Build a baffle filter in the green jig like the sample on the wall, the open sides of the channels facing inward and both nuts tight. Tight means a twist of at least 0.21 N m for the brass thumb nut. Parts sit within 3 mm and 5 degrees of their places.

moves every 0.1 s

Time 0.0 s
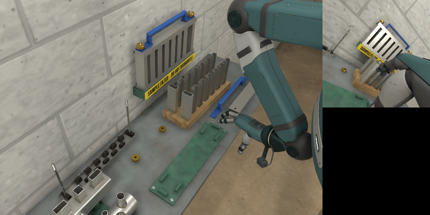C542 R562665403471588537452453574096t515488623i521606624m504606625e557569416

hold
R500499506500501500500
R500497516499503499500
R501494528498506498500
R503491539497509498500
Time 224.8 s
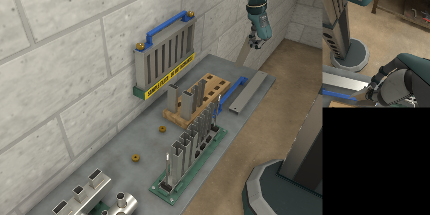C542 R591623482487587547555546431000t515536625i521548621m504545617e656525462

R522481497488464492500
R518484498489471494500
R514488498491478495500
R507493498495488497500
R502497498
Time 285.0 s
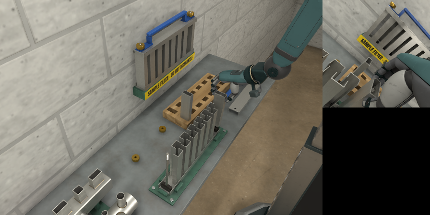C542 R559658445485598513423480561037t515522624i521573625m504574625e613528406

hold
hold
R500499500499500499500
R500499501499501499500
R500501501499501500500
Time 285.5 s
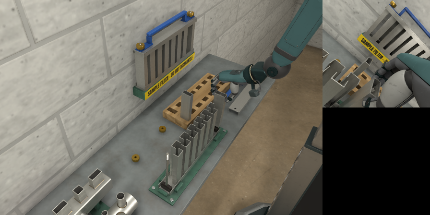C542 R559658445486598512423481561037t515522624i521573625m504574625e613528406

R500504500
R500505500
R500505500
R500505500
R500505500
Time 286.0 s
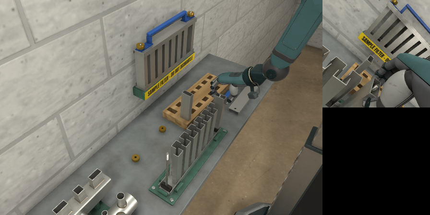C542 R559660445486598512424482562037t515522624i521573625m504574625e611530407

R500505500
R500505500
R500505500
R500505500
R501505500
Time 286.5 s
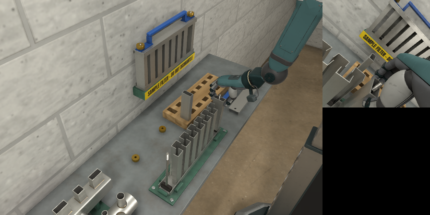C542 R559664445486598512424481562037t515522624i521573625m504574625e609532409

R501505499
R500505499
R500505500
Rt503525493
hold
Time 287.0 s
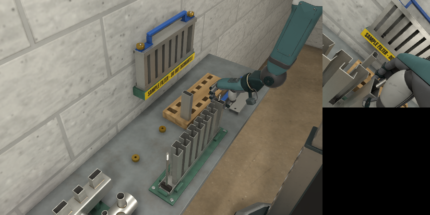C542 R559667445486598512424481562037t514522624i521573625m504574625e607534411

hold
R500500500t502519495i499488497m501494498
Rt501507499i500496500m500498500
Rt500499500i500501500m500501500
Rt500497500i500503500m500503500
Rt500495500i500505500m500505500
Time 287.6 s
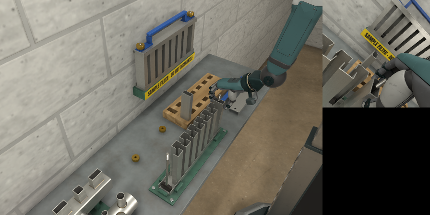C542 R559667445486598512424481562041t515519624i521575625m504576625e607534411

Rt500491500i500507500m500508500
Rt500494500m500506500
Ri500502500m500502500
Rm500499500
Ri500499500
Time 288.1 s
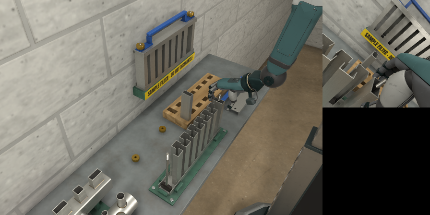C542 R559667445486598512424481562054t515512624i521581626m504582625e607534411

hold
hold
hold
hold
hold
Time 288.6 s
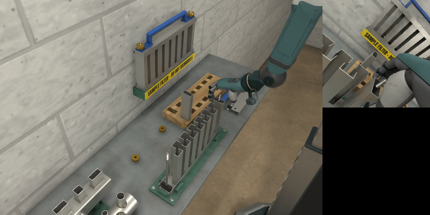C542 R559667445486598512424481562054t515512624i521581626m504581625e607534411

R500490499t501503500i500498500
R500481499t501510500i500494500m501497500
R500474500t501505500i500497500m501499500
R498473502t500499500i500501500m500499500
R492473507499500499500
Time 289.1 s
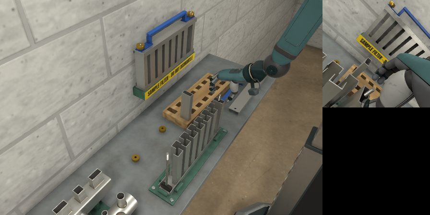C542 R558656445486598512424482562047t515517624i521578626m504580625e614528405

R484474512499500498500
R474474519498500497500t500498500
R467473525497500496500
R464473528497500496500
R466476526497500497500
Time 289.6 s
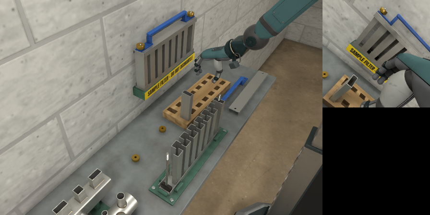C542 R545643455491599507423488562050t515514624i521579626m504580625e617525402

R472485521498500497500
R479495517498500498500
R486511511499500499500
R492523506
R497533502
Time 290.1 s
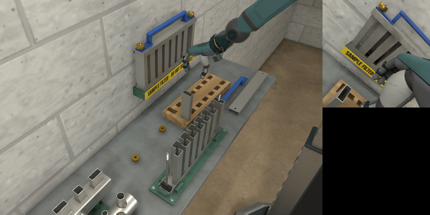C542 R535646463495600504422493563050t515514624i521579626m504580625e611530407

R499537501
R500534500
R500526500
R500514500
hold
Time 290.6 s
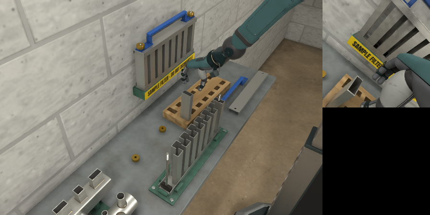C542 R535659463494600504422493563050t515514624i521579626m504580625e604538413

R501500500
hold
hold
hold
B504500500
B513500500
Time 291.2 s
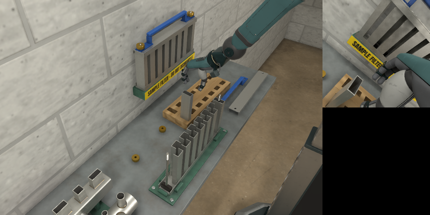C542 R535659463494600504422493563050t515514624i521579626m504580625e603538413

B521500500
B521500499
B512500499
hold
hold
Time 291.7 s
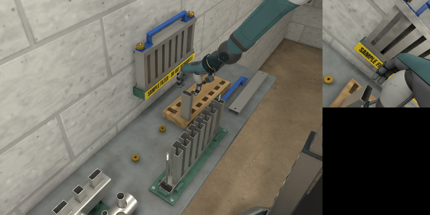C542 R530659457494600505422493563050t515514624i521579626m504580625e599538407

R500500500
hold
hold
hold
hold
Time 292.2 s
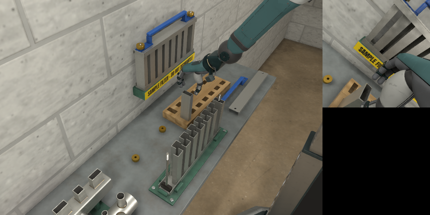C542 R531659457494600505422493563050t515514624i521579626m504580625e599538407

hold
hold
R500501500
R500508500
R499516500
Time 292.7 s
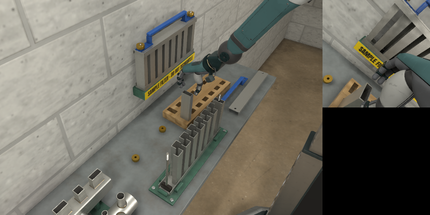C542 R531660457494600504422493563050t515514624i521579626m504580625e599539407

R499521500
R499520500
R500513500
hold
hold
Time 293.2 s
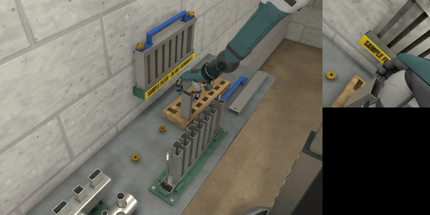C542 R530668457494600504422493563050t515514624i521579626m504580625e595543410

hold
Rt500512500i500488500m500488500
hold
Rt500500499i500499500m500499500
Rt501505499i500500499
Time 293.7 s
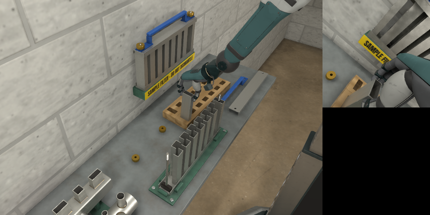C542 R530668457494600504422493563041t515518624i521574626m504574626e595543410

Rt501516496i500493497m500500498
Rt502524494i499485496m500494498
Rt502521495
Rt502523494i499482496m501490498
hold
Ri500482496
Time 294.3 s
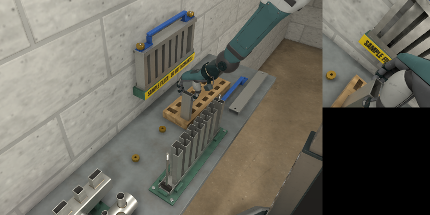C542 R531668457494600504422493563036t515522624i520573625m504574625e595543410

Rt502524494
R500495500
R500486500
R500477500
R500471500
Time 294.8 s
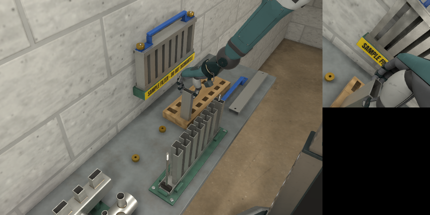C542 R530663457494600504422493563036t515521624i521572625m505573625e597540408

R500464499
R500456500
R500450500
R501447500
R503448497
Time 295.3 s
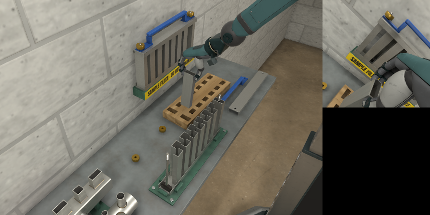C542 R531641457494600505422493563036t515521624i521572625m505573625e608529400

R506450493
R512455487500499499500
R519462480
R526470473500499500500t503525493
R531478468500499500500
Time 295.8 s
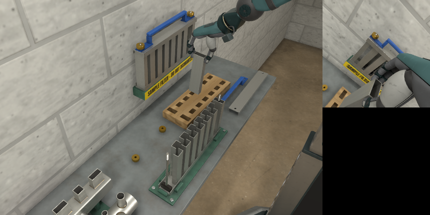C542 R538619449494600505422492562036t515521624i521572625m505573625e623519387

R534484466500498500500
R534488467
R530490472
R524492478500499499500
R515495485
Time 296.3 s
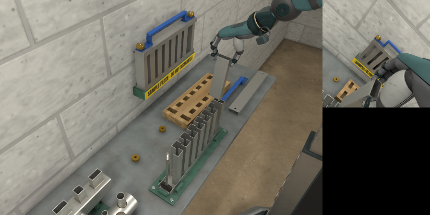C542 R554613434494600505420492560036t515521624i521572625m505573625e641514373

hold
R501500498
hold
hold
R500499500500500500500 B504500498
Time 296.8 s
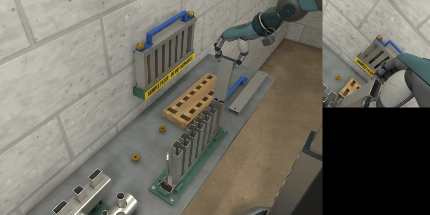C542 R556613432494600505420492559036t515521624i521572625m505573625e643514371

B515500492
B530500483
B544499475
R498499497 B554498469
B558498468
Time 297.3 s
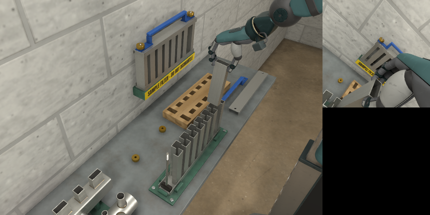C542 R549613425495600505424492565036t515521624i521572625m505573625e632514359

B556498470
B549499474
B537499480
B522500488
B511500497
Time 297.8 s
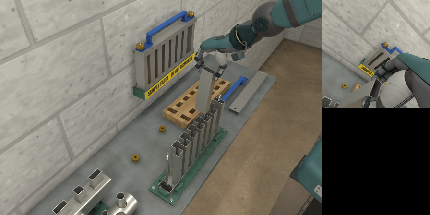C542 R539613417495600506430492571036t516521624i521572625m505573625e616514343

B514500508
B528500518
B543501527
B553501533
R499499498 B557502534
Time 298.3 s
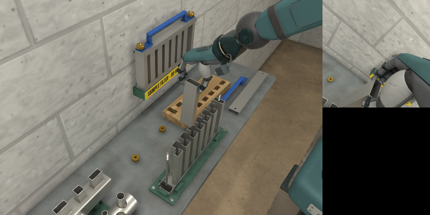C542 R523613399495600506425492566036t516521624i521572625m505573625e605514331

B555502533
B548501529
B536501520
B521500512
hold
